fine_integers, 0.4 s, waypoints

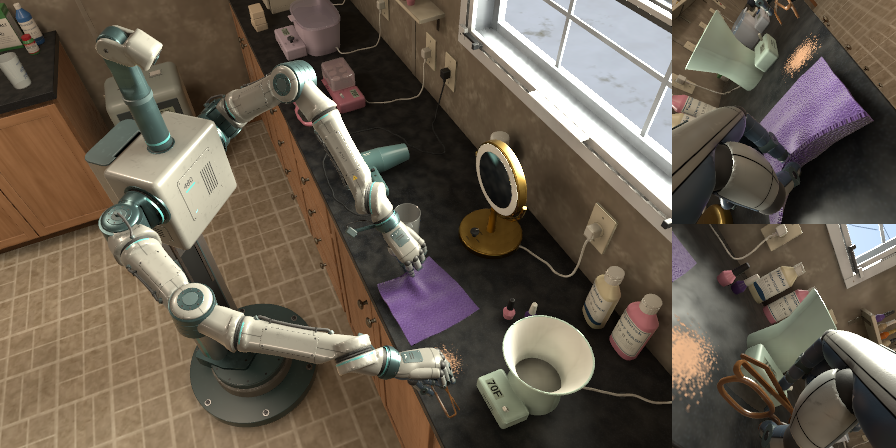R 829 -221 81, 51 -8 -86, 70 63 35, 17, tips 14 19 122, 15 69 122, 7 32 70, -8 29 64, -17 31 56. L 662 66 48, 14 17 -98, -85 53 -3, 0, tips 24 -49 117, 21 -64 123, 6 -36 87, -8 -31 78, -19 -32 71. Camera 915 -683 1135, -34 57 -75, 91 40 -11
82936,-22060,8077,11543,23453,2110,1693,1441,1894,12184,1523,6949,12246,688,3224,7006,-814,2859,6428,-1715,3089,5646,66166,6571,4769,-14204,25641,1144,0,2352,-4935,11691,2122,-6428,12302,607,-3619,8709,-838,-3126,7849,-1874,-3240,7114

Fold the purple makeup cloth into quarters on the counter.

82937,-22047,8100,11547,23456,2107,139,1542,3004,11978,1648,5895,12062,685,3222,6990,-836,2870,6250,-1660,3091,5732,69081,4167,8226,-14266,25714,1449,0,2365,-6025,11050,2094,-5767,12263,610,-3612,8709,-839,-3114,7818,-1832,-3252,7115
